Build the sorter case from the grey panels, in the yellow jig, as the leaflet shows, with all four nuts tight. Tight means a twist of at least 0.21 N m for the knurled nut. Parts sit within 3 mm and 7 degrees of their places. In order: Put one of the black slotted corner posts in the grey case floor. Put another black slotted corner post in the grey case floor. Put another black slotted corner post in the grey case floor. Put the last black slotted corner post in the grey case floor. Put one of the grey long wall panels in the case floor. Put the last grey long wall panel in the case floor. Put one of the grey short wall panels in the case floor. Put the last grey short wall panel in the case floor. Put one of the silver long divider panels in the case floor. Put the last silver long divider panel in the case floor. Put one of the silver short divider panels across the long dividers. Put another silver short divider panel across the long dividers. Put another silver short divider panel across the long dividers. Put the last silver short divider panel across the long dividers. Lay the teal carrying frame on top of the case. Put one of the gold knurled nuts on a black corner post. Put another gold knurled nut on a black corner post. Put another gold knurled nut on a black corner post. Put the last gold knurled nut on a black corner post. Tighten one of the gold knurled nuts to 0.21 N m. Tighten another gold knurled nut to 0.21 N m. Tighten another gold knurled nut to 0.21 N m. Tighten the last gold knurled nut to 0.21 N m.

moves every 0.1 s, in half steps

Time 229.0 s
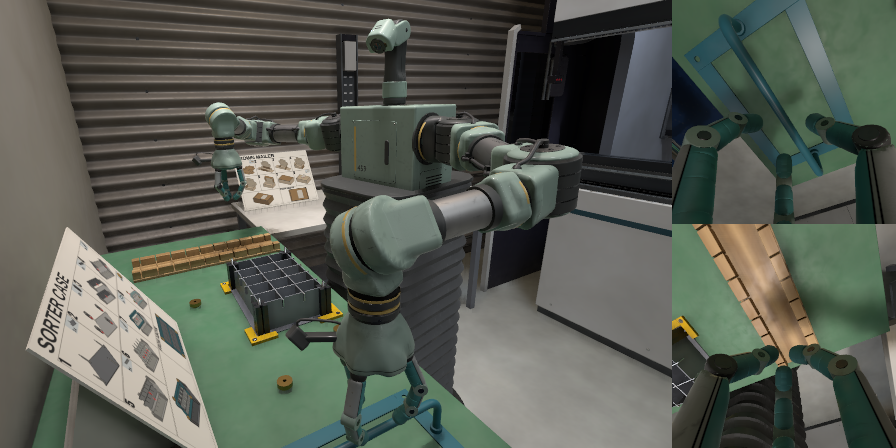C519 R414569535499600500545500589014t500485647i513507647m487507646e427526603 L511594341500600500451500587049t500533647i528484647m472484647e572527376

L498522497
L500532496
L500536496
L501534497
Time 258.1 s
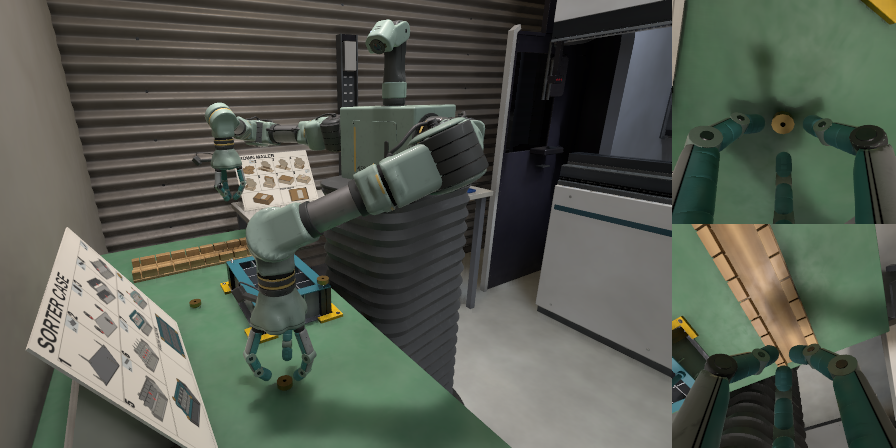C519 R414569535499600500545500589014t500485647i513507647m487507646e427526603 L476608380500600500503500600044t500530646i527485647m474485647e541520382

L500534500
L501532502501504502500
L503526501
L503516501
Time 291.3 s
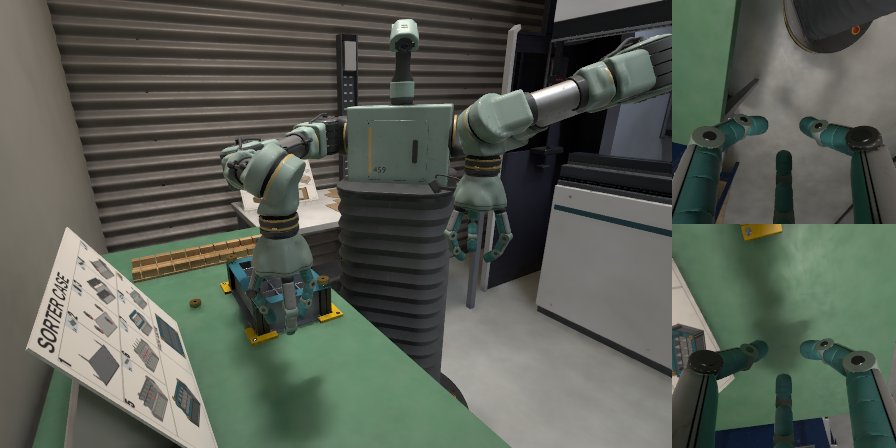C519 R478584382500600500598500478038t500473647i523514646m477513647e452530447 L565570411500600500522500597038t500527646i523487646m477487646e632490418

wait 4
R497498506
hold
hold
hold
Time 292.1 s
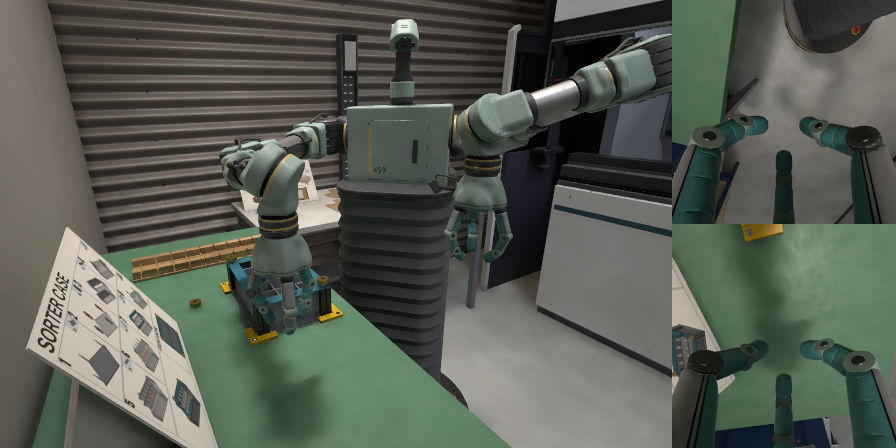C519 R477584382500600500598500478038t500473647i523514646m477513647e452530448 L565570411500600500522500597038t500527646i523487646m477487646e632490418

hold
B500500499
B500500492
B499499479
B498498465
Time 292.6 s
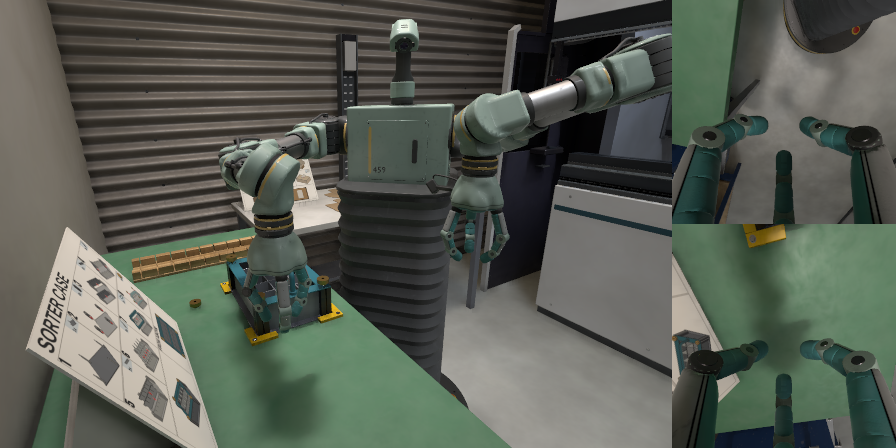C519 R474584384500600500597501475038t500473647i523514646m477513647e450530451 L562570411500600500525500597038t500527646i523487646m477487646e629490416

B497497453
B496497442
B496497433
B496497428
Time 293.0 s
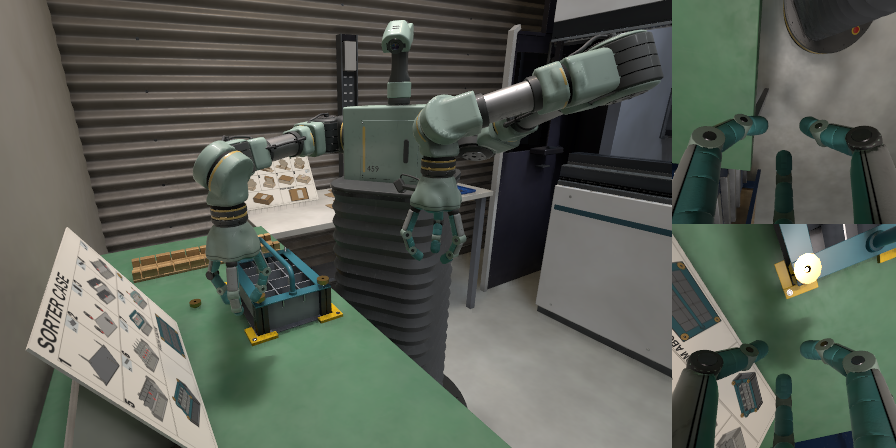C519 R451585400500600500592500460038t500473647i523514646m477513647e438530470 L542570412500600500541500591038t500527646i523487646m477487646e610490406

B496496425
B496496425
B496497427
B496497433
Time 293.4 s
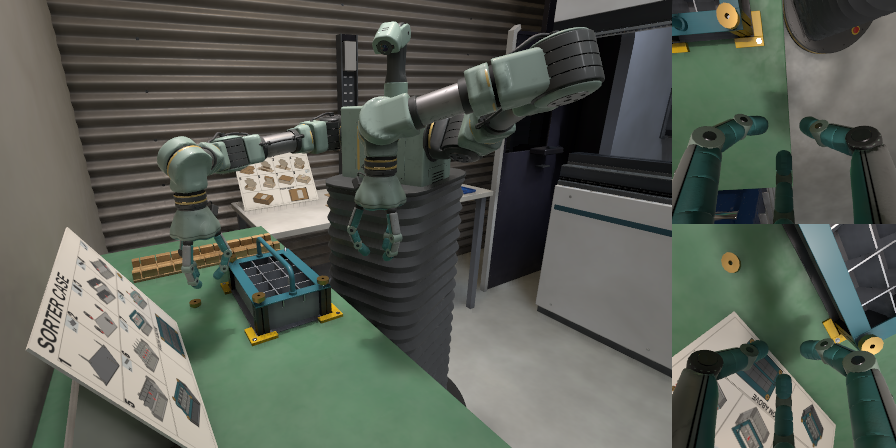C519 R426585426500600500581500441038t500473647i523514646m477513647e429530497 L518570418500600500560500580038t500527646i523487646m477487646e582490398

B496497441
B497497451
B498498463
B499499478
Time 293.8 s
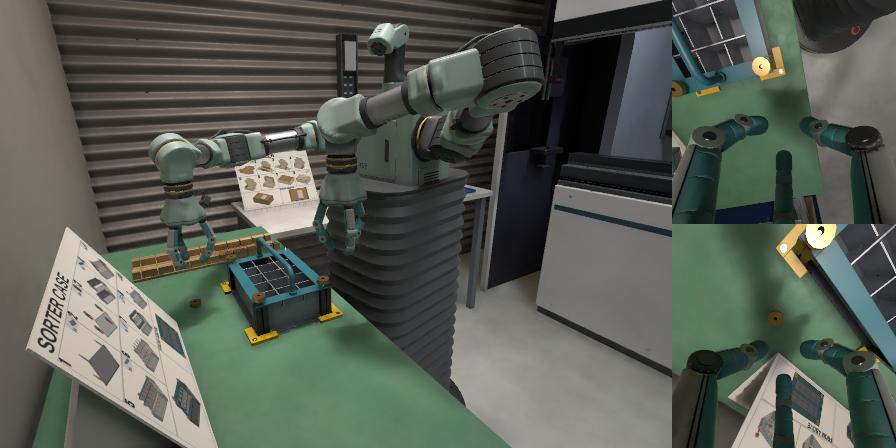C519 R412584448500600500571500429038t500473647i523514646m477513647e426530517 L502569426500600500571500570038t500527646i523487646m477487646e562490395

B500500491
hold
hold
hold
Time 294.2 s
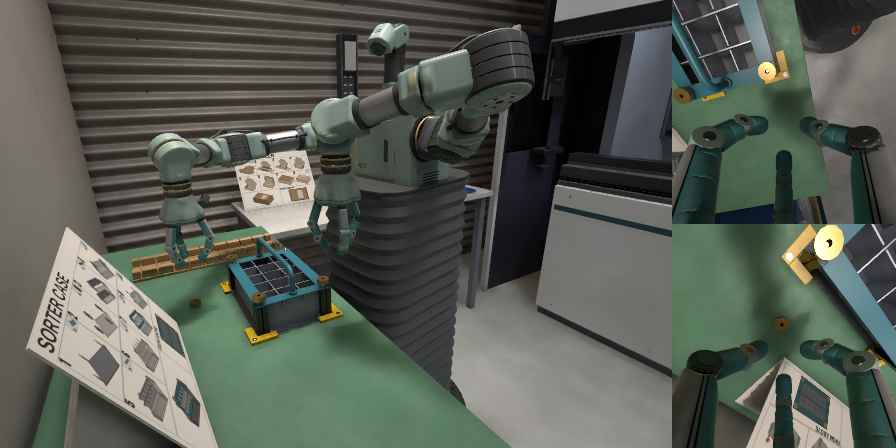C519 R411585449500600500570500428038t500473647i523514646m477513647e426531518 L500570426500600500572500569038t500527646i523487646m477487646e560490395

hold
hold
hold
hold
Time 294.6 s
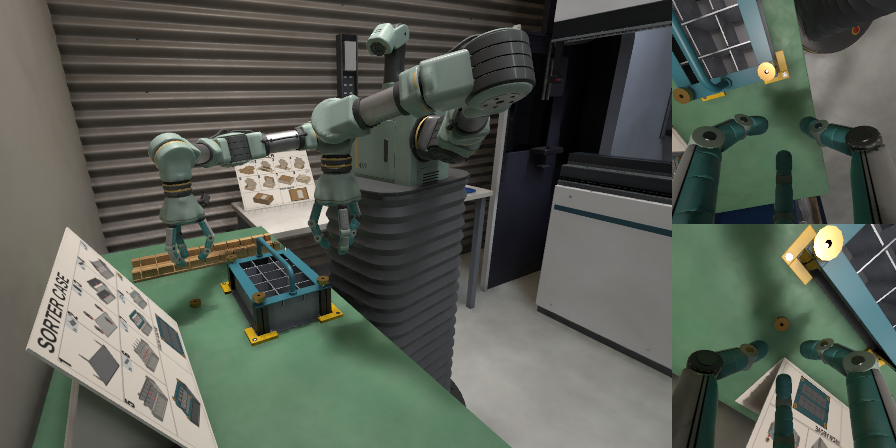C519 R411584449500600500570500428038t500473647i523514646m477513647e426530518 L500570426500600500572500569038t500527646i523487646m477487646e560490395

hold
R502506503500490500500t500497500i503501500m497502500
R502516503500480500500
R500528504500468500500t500497500
R498534504500462500500
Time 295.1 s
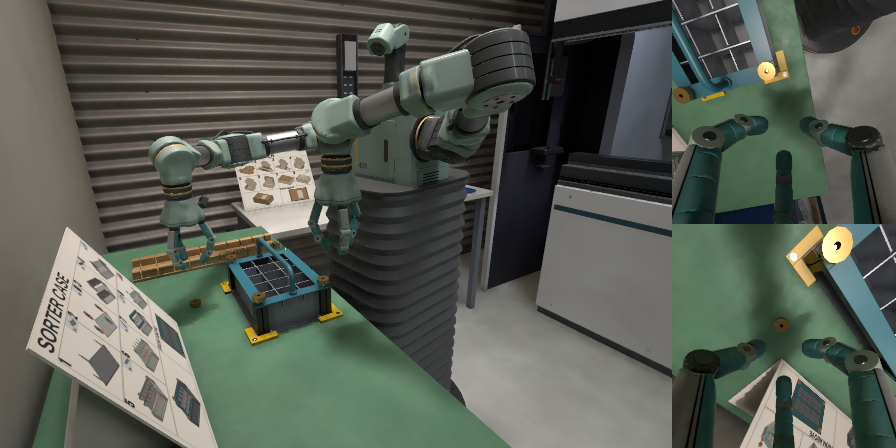C519 R411587449500600500576500435043t500470647i526515646m474515647e426531518 L500570426500600500572500569038t500527646i523487646m477487646e560490395

R498540504500456500500
R499544503498452501500
R500546504498450501500
R499544505500450500500
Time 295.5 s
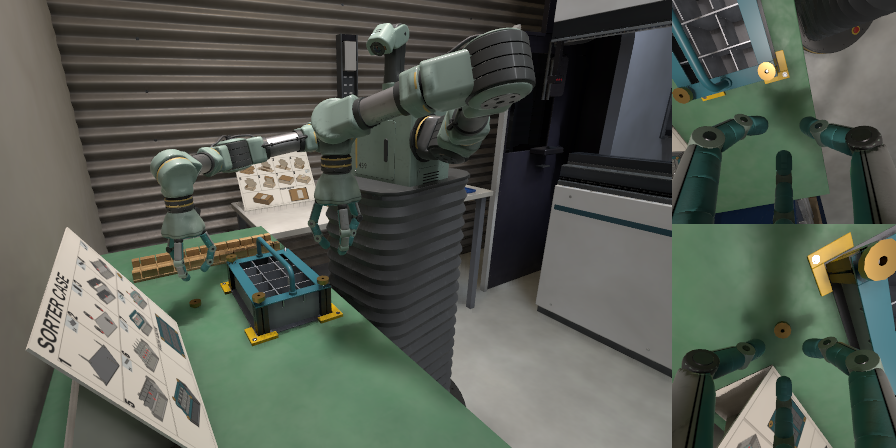C519 R411594449500600500590500456044t500470647i526515646m474515647e426535519 L500570426500600500572500569038t500527646i523487646m477487646e560490395

R499544505500450500500
R500544504500452500500
R500542504500456500500
R500534504498462501500
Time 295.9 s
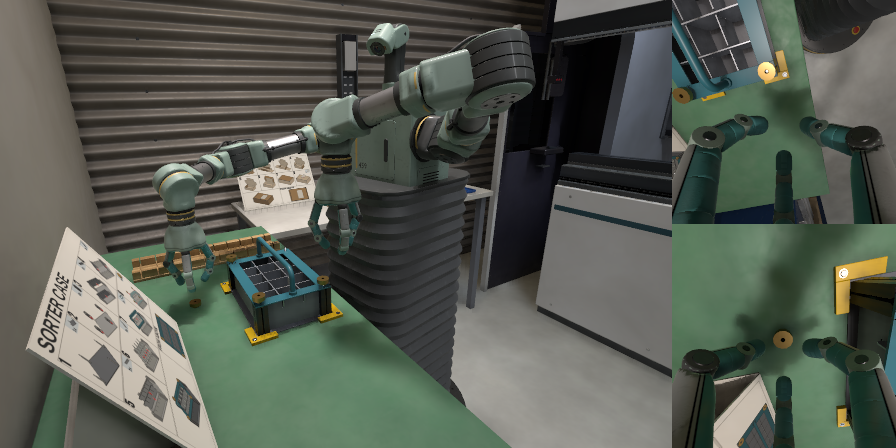C519 R410602449500600501598500482044t500470647i526515646m474515647e427538518 L500570426500600500572500569038t500527646i523487646m477487646e560490395

R499524503498470501500
R502518503500478500500
hold
R504504502500494500500
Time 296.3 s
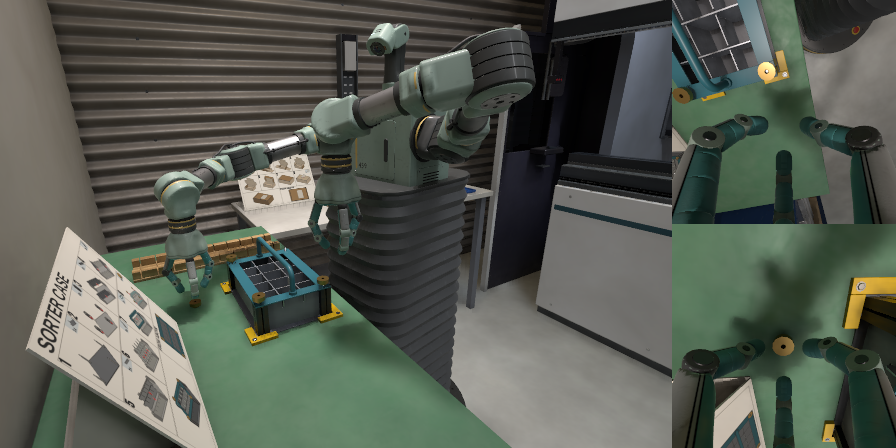C519 R410606449500600500600500497044t500470647i526515646m474515647e427540518 L500570426500600500572500569038t500527646i523487646m477487646e560490395

hold
hold
hold
R499510503499504498500
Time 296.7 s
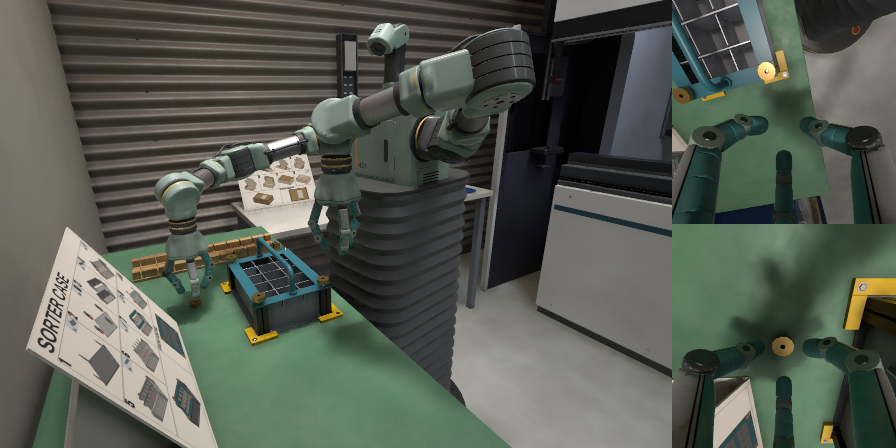C519 R410606449500600500600500498044t500470647i526515646m474515647e427540518 L500570426500600500572500569038t500527646i523487646m477487646e560490395

R499522503499508498500
R499534503
R499536503498506501500
R501534502498504501500
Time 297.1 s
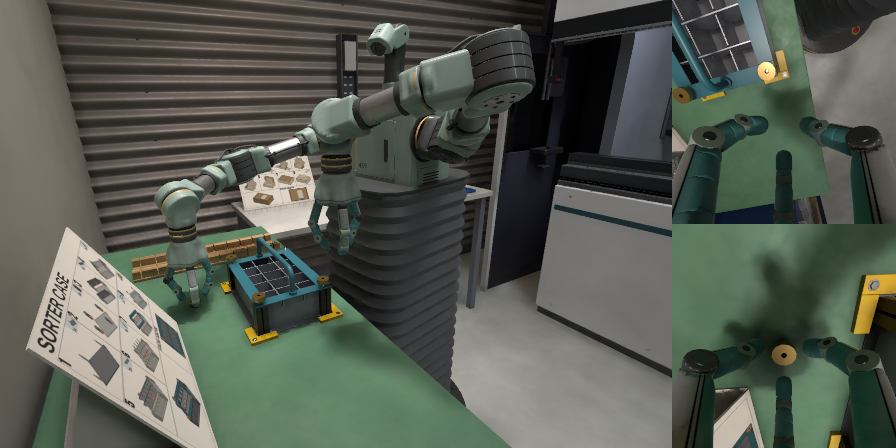C519 R410612449500600500600500494044t500470647i526515646m474515647e428543518 L500570426500600500572500569038t500527646i523487646m477487646e560490395

R502526503
R501516502
hold
hold
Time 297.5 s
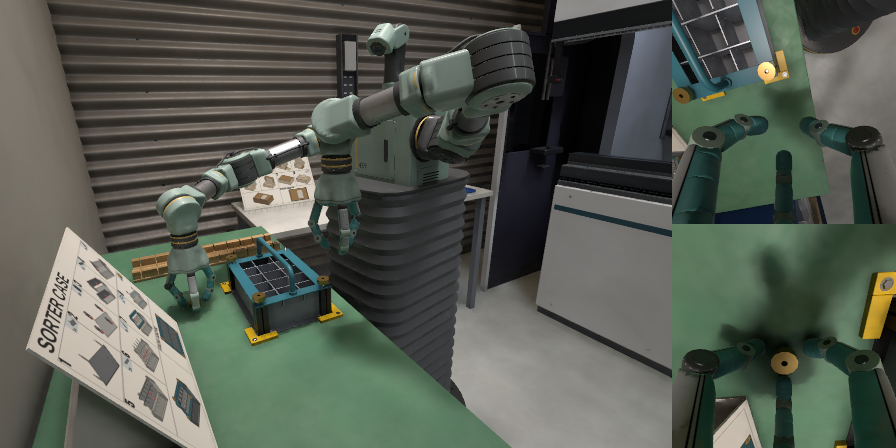C519 R410615449500600499600500493044t500470647i526515646m474515647e429545517 L500570426500600500572500569038t500527646i523487646m477487646e560490395

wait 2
Rt500509500i493496500m508496500
Rt500512500i490494500m511494500
Rt500511500i490494500
Rt500508497i490494496m510494496
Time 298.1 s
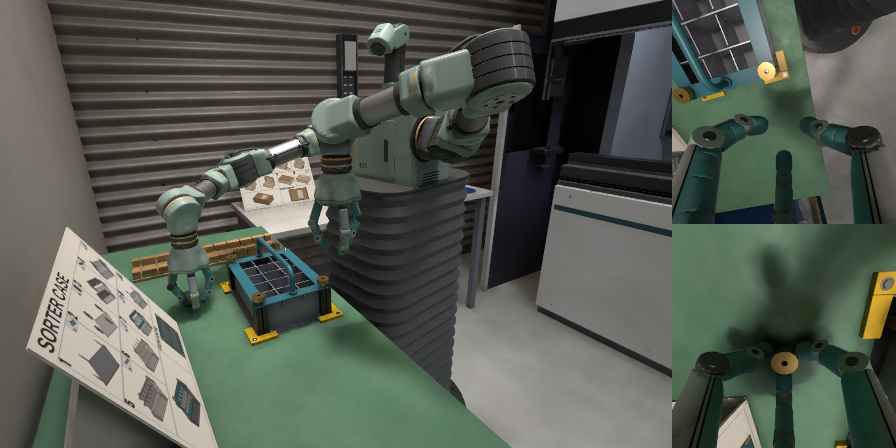C519 R410615449500600499600500493025t500480647i518510647m482510647e429545517 L500570426500600500572500569038t500527646i523487646m477487646e560490395

Rt500515493i481489490m519489489
Rt500521489i474486483m526485483
hold
Ri475486484
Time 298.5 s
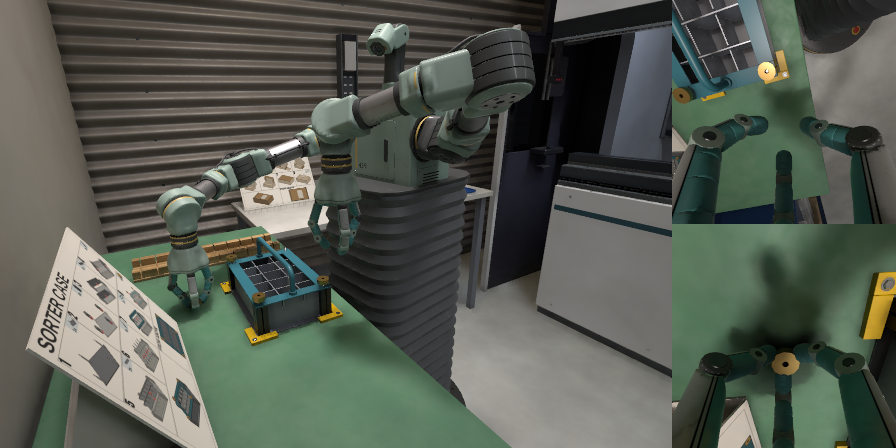C519 R410615449500600499600500493020t500483646i517510646m484508646e429545517 L500570426500600500572500569038t500527646i523487646m477487646e560490395

Rt500518490i475485483m524488484
Rt500516492i478486486m522490487
Rt500512494i482489490m517492491
Rm517492491
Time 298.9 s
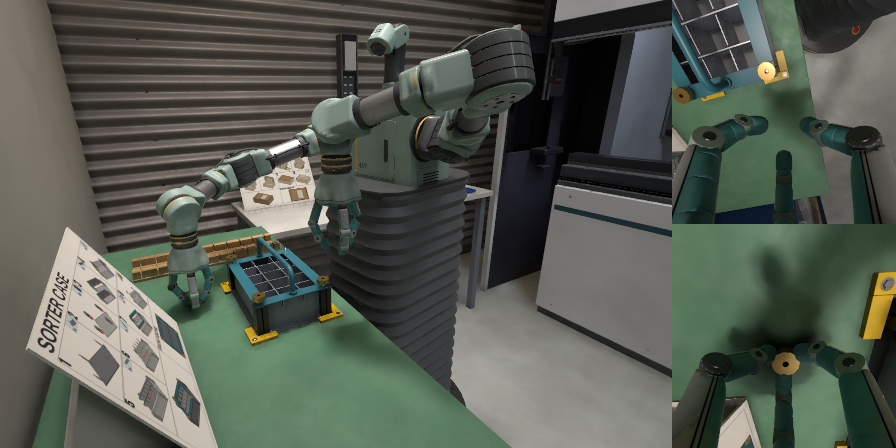C519 R410615449500600499600500493021t500483646i517510646m484509646e429545517 L500570426500600500572500569038t500527646i523487646m477487646e560490395

R502494503
R502482503
R502466503
R502436503
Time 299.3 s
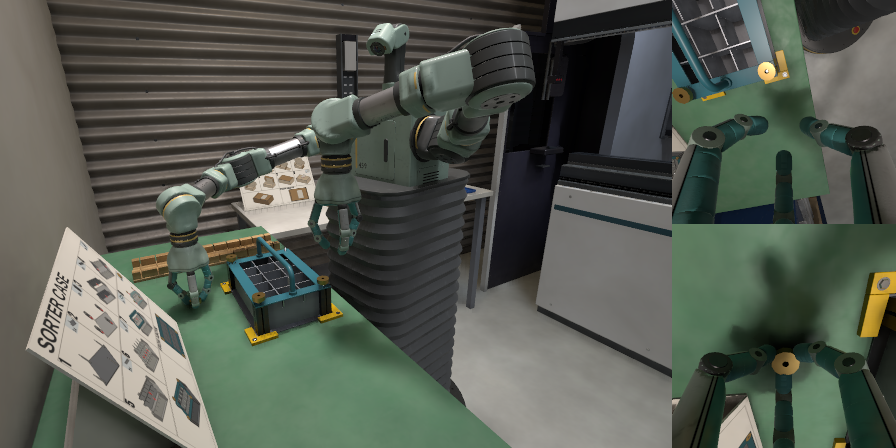C519 R410613449500600499600500493021t500483646i517510646m484509646e428544518 L500570426500600500572500569038t500527646i523487646m477487646e560490395

R503410505500498500500
R510386513500488500500
R523378524500476500500
R540388537500464500500
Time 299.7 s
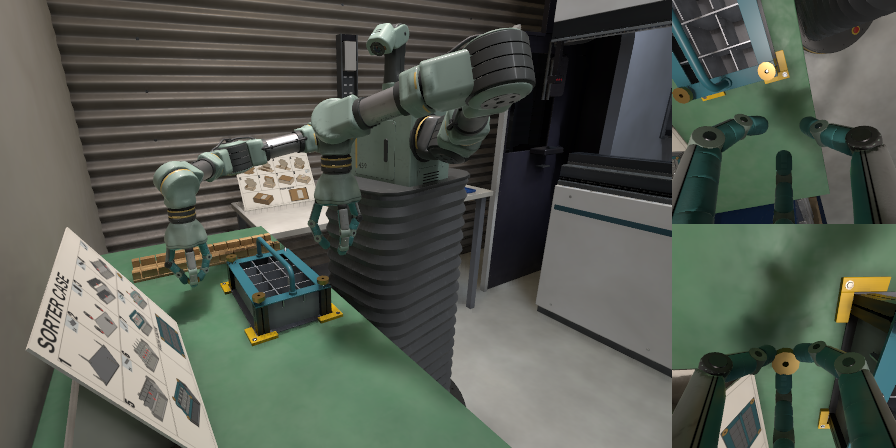C519 R411597450500600499600500498021t500483646i517510646m484509646e425535521 L500570426500600500572500569038t500527646i523487646m477487646e560490395

R556406548502458499500t500514493i480488488m519492490e473452546
R568430557502454499500t500516492i478487486m521491488
R573446562502452499500t500518491i476485484m523489486
R574458563502452499500t500519490i474485483m524488485
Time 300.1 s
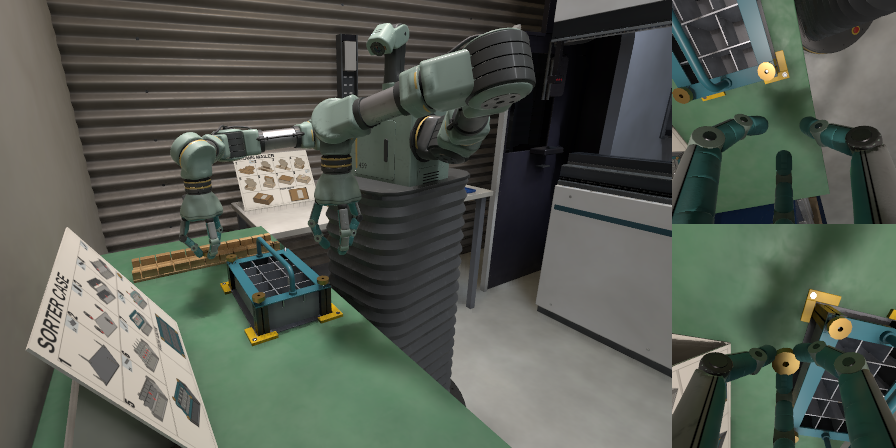C519 R421584458499600499597501523020t500483646i517509646m485509646e420527529 L500570426500600500572500569038t500527646i523487646m477487646e560490395

R575466565501452497500
R576470562501452497500t500518490
R576472560499452498500
R575474558500452500500
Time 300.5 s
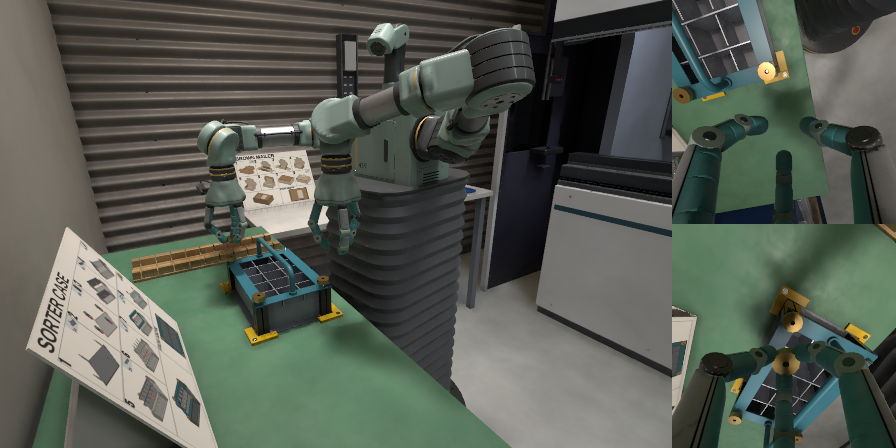C519 R433579467500600499588500548020t500483645i517509646m485509646e417524537 L500570426500600500572500569038t500527646i523487646m477487646e560490395

R574474559500452500500
R576472560502452499500
R578472561502452499500
R578480561502454499500
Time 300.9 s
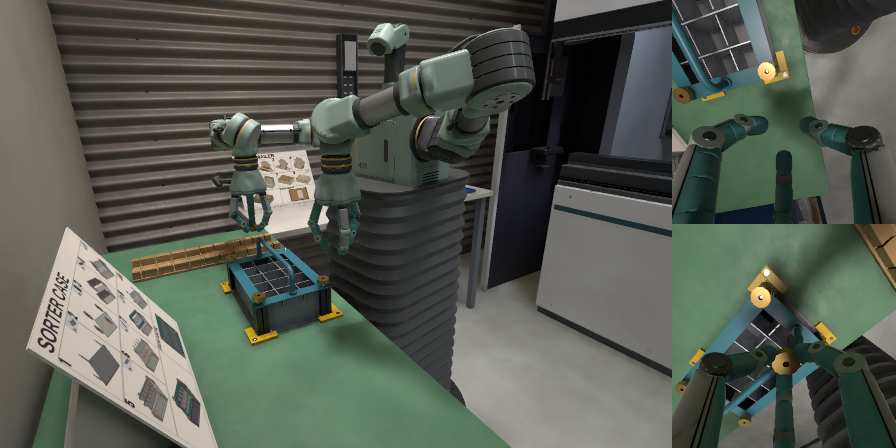C519 R446575476500600499571500570020t500483645i517509646m485509646e416521541 L500570426500600500572500569038t500527646i523487646m477487646e560490395

R579494563502454499500
R576520562502454499500
R569544559500454500500
R552566546499460498500
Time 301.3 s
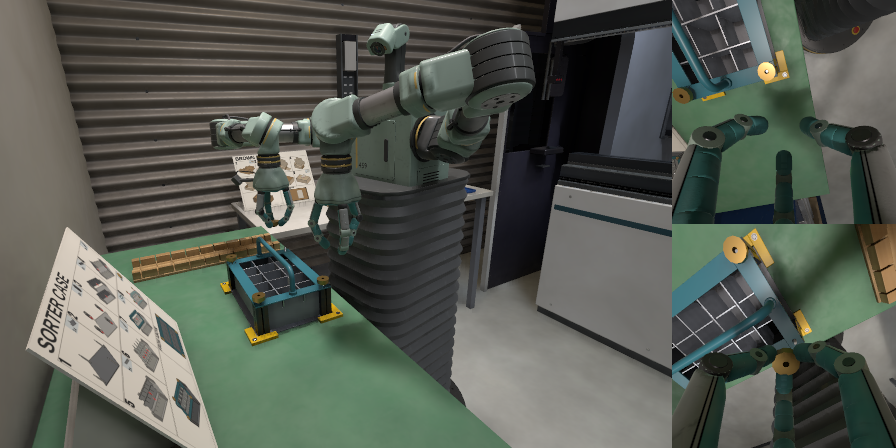C519 R458577486500600500551500586020t500483645i517509646m485509646e416522542 L500570426500600500572500569038t500527646i523487646m477487646e560490395

R533574529499470498500
R518568515501480497500
R508554507500488500500
R505532504i474485482m524489486
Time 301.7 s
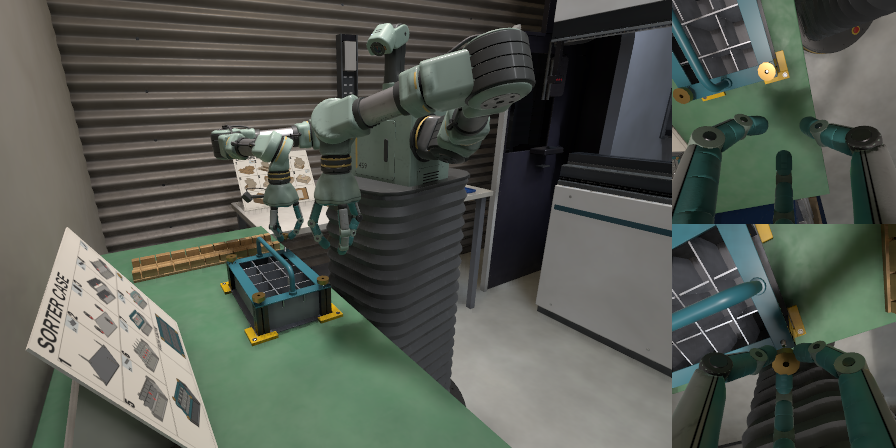C519 R462589490501600500538500592020t500483645i517509646m485509646e416529543 L500570426500600500572500569038t500527646i523487646m477487646e560490395

hold
hold
hold
hold
R501500502
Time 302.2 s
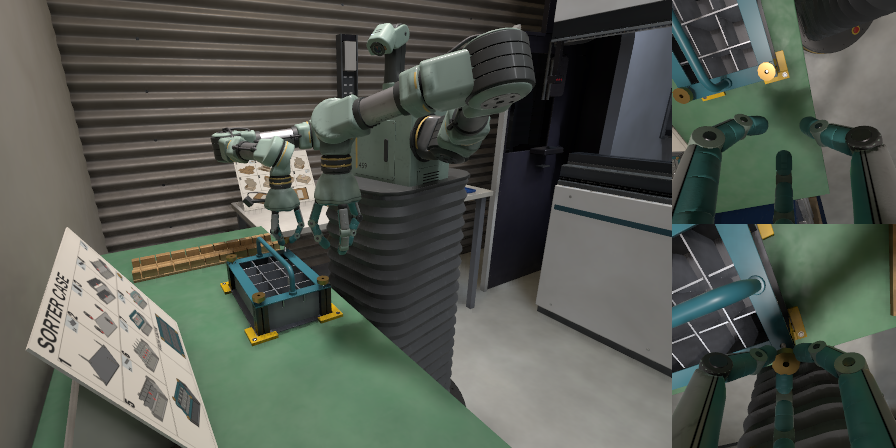C519 R462591490500600500537500593020t500483645i517509646m485509646e416530543 L500570426500600500572500569038t500527646i523487646m477487646e560490395

R500504500
R499508498501500502500
R501512497
R502510499
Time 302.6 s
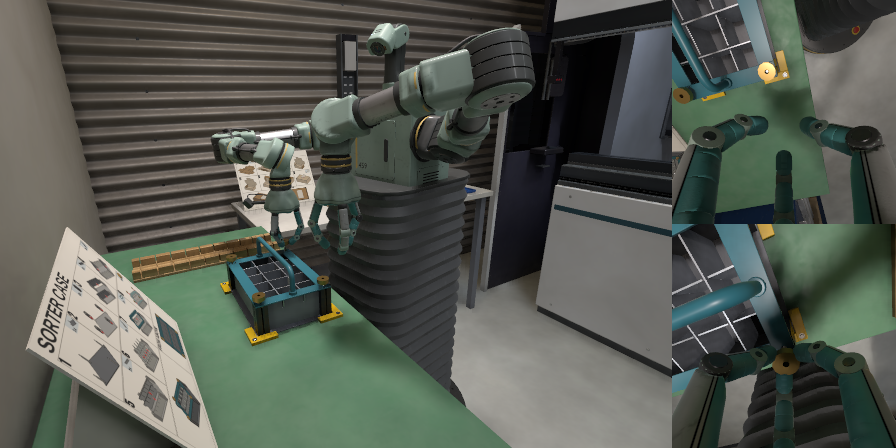C519 R462592489500600500537500593020t500483645i517509646m485509646e416531542 L500570426500600500572500569038t500527646i523487646m477487646e560490395

R500508500
R499506503
R499506503
R501506502
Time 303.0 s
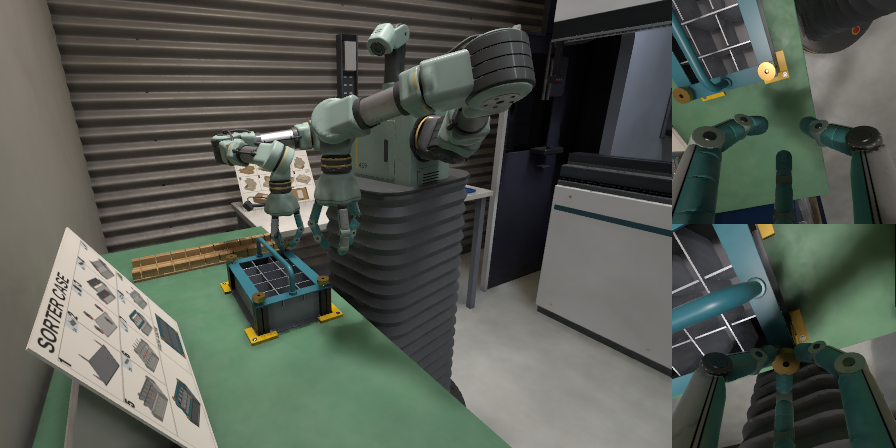C519 R462594489500600500537500593020t500483645i517509646m485509646e416532542 L500570426500600500572500569038t500527646i523487646m477487646e560490395

R501506502
R501506502t501517491m524490486
R501504502
R500502500
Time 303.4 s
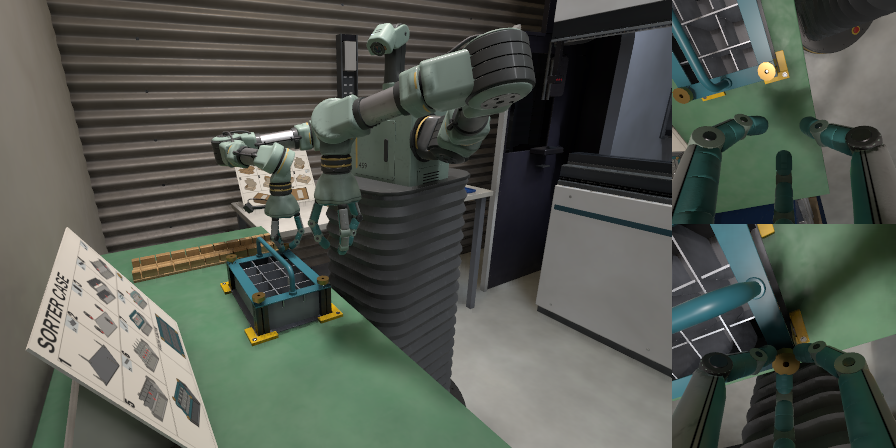C519 R462595489500600500537500593020t500483645i517509646m485509646e416533542 L500570426500600500572500569038t500527646i523487646m477487646e560490395

hold
hold
R500500500500526500500
R500502500500554500500
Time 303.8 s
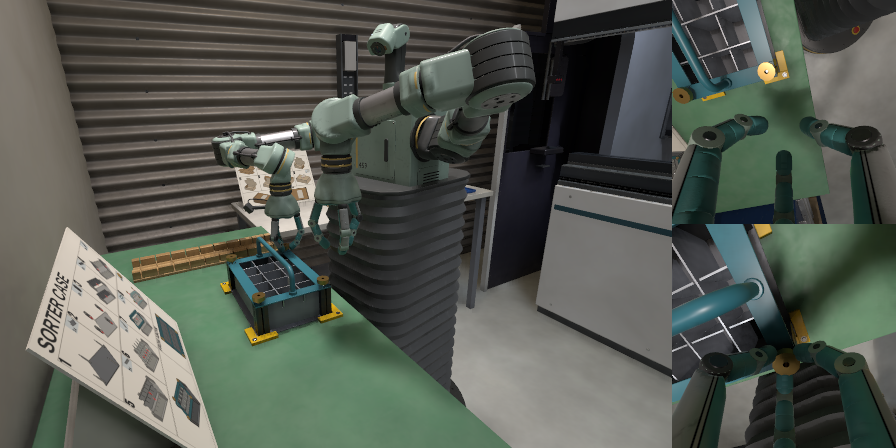C519 R462595489500600501543500590020t500483645i517509646m485510646e416533542 L500569426500600500572500569038t500527646i523487646m477487646e560490395

R502502499500592500500
R503502501500618500500e506552506
R503500501498634501500
R503500501498642501500t501517491i472486482m522488486
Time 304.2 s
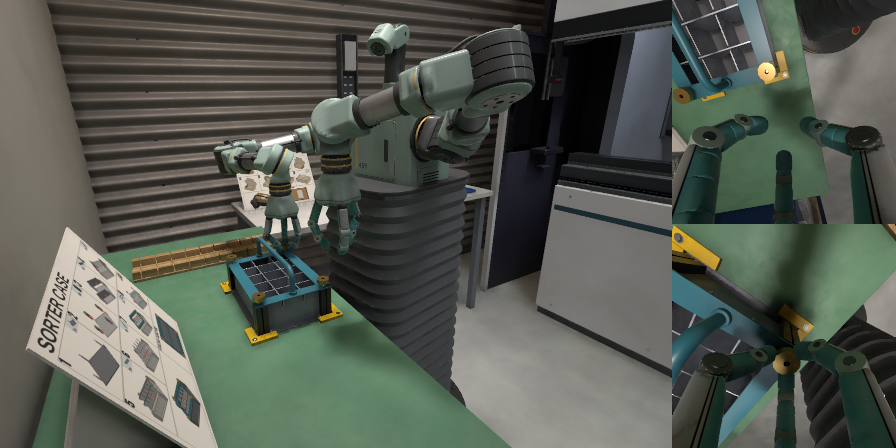C519 R462595489500600500588500547020t500483645i519508646m487511645e417540542 L500570426500600500572500569038t500527646i523487646m477487646e560491395

R503500501499644503500
R504500502500644500500t501517491i471488481
R504500502500644500500e510536501
R505500501498646501500e505520501
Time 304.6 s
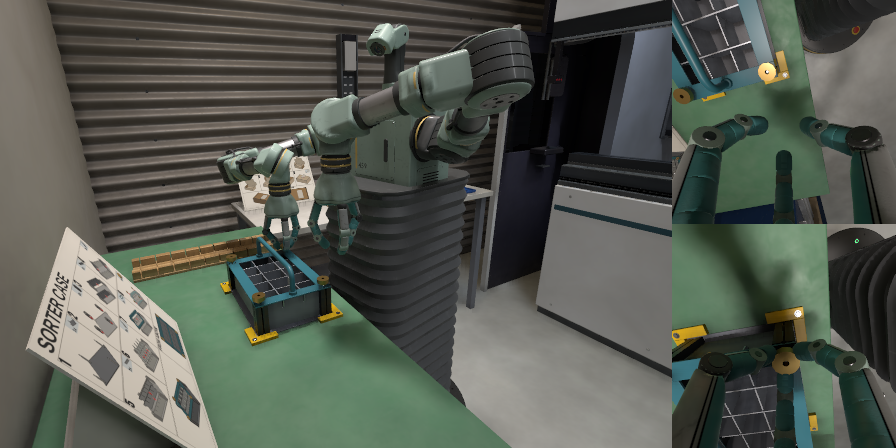C519 R461595490500600501595500470020t500483645i518508646m486509645e419547543 L500569426500600500572500569038t500527646i523487646m477487646e560491395

R504500500499646503500e502508499
R504500500498638501500
R504500500500600500500
hold
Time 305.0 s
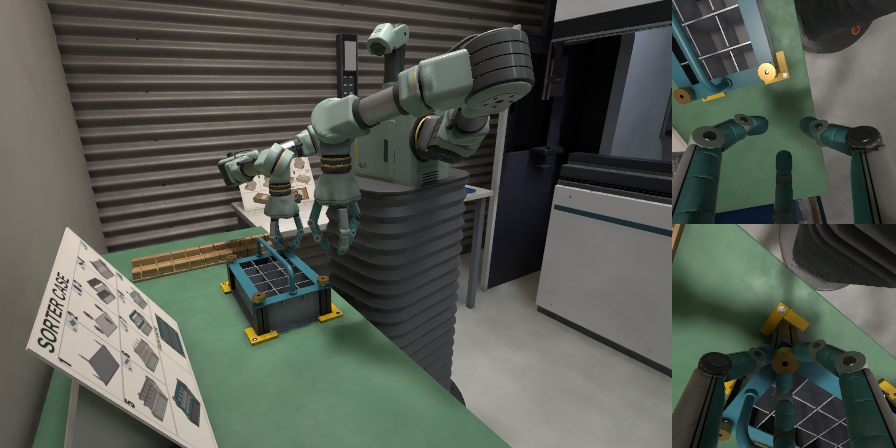C519 R461595490499600501554501416020t500482646i518508645m486509645e419549543 L500569426500600500572500569038t500527646i523487646m477487646e560490395

R506500499500522500500t501518490i472489482m521489487
Rt501518490
Rt501519490
Rt501519491i471488482m522491487
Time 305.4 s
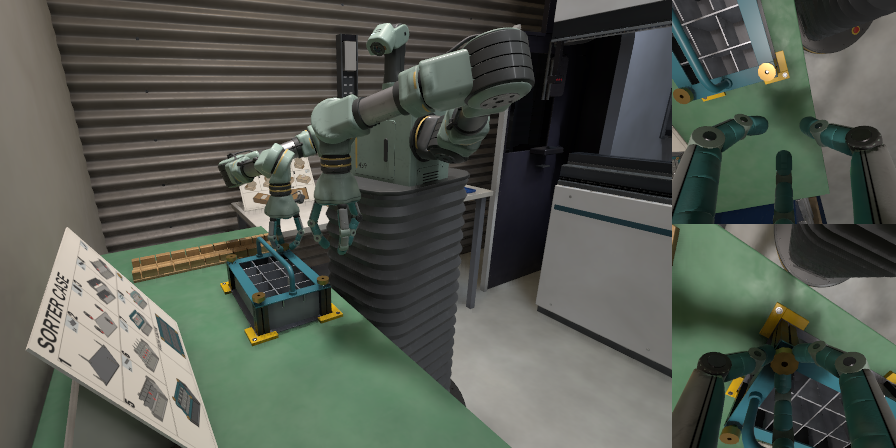C519 R461595490499600501549501413020t500482646i517509645m485507645e420550543 L500569426500600500572500569038t500527646i523487646m477487646e560490395

R503498501t501519491i472487482
Rt501519491
Rt501519490
Rt501519490i473487483
R501498502t501519490
Rt501519490i473487482
Rt501518490
R503498501t501518491i473487483
R501498502t501518491m523491487
Rt501518491i473486482
Rt501518491
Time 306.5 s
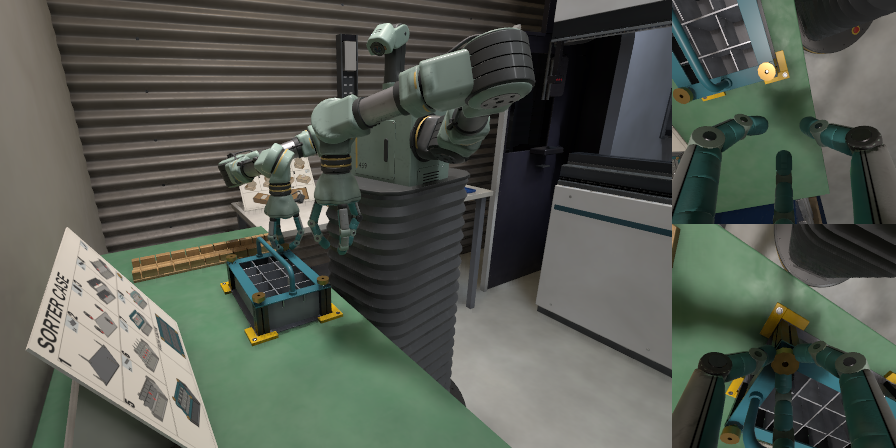C519 R461595491499600501549501413020t500483645i517509645m485508646e420550543 L500570426500600500572500569038t500527646i523487646m477487646e560490395

Rt501518491
Rt501515493i478489487m519493490 Lt500503501i502498501m498499501
Rt500506498i491495496m508497497 L496506509500492500500
Rt500499500i501500500m499500500 L488516516500482500500i502499500
Rt500498500i501501500m498501500 L480528525500472500500t500501500
Rt500497500i502502500m498502500 L476538530500464500500
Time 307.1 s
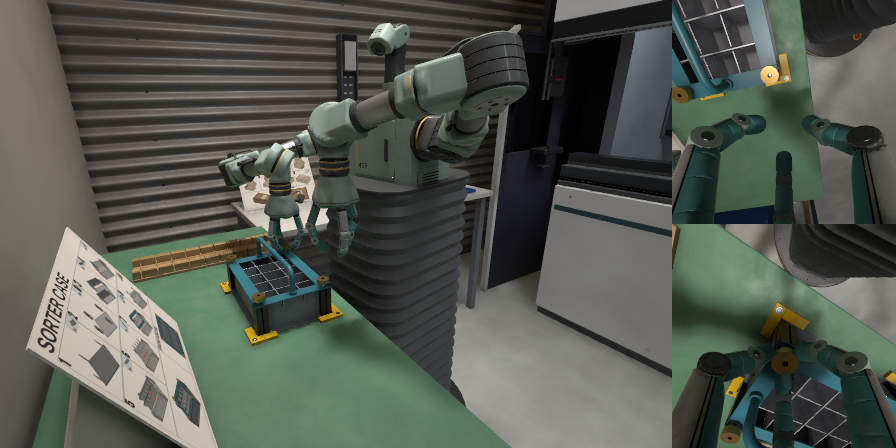C519 R461595490499600501549501413024t500480646i519510646m483509646e420550543 L499572428500600500567500575042t500529647i525485647m475486647e557492395

Rt500496500i503502500m497502500 L472544535498460501500
Rt500492500i507505500m492505500 L471550538498456501500
Rt500493500 L471554538499454503500
Rt500495500i504502500 L473560537501454502500
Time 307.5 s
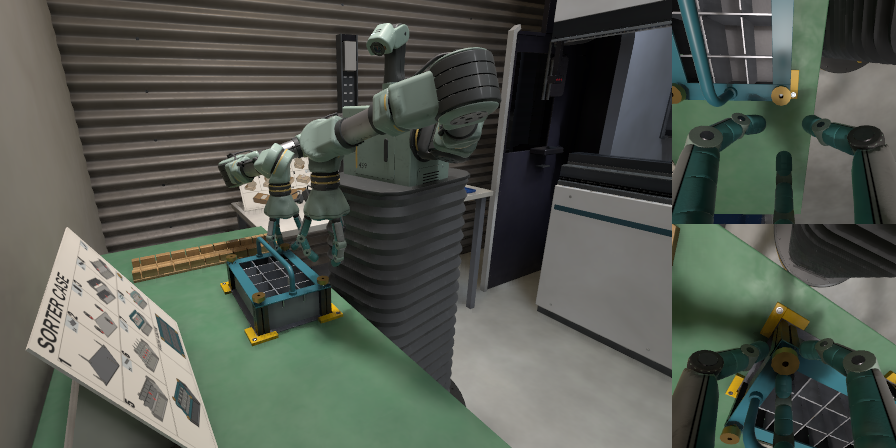C519 R461595490500600501549501413038t500473646i524514646m477513646e420550543 L494580433500600499547500588042t500529647i526486646m475486647e548497396

Ri501501501 L479562531501460502500
L485562522500470500500
L492556514500480500500
Rt500499500 L497548506
